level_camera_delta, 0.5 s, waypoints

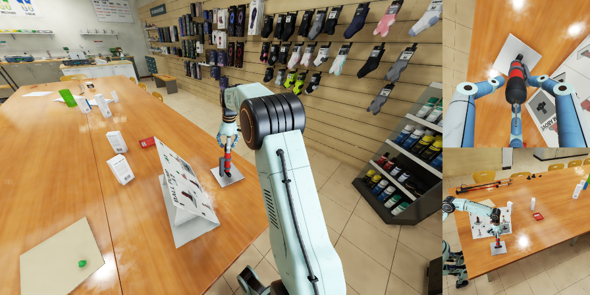R 34 445 607, 0 100 0, -86 0 -51, 47, tips 0 -31 146, 27 16 147, -28 16 147. Base. Camera 650, 0 59 80, 100 0 0

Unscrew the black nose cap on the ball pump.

R500501500499625500501t500499500i500500500m500500500 B500500500
